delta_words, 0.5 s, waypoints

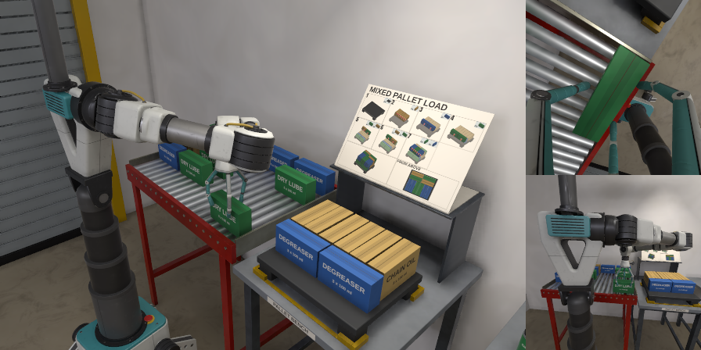R -128 771 1249, -4 100 -4, -77 -5 -63, 102, tips 0 -57 200, 50 28 200, -50 29 199. Base. Camera 1674, 0 46 89, 100 0 0

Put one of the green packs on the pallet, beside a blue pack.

R right 1 down 10 away 1 tipaway 0 open 1t500500500i501501500m500500500
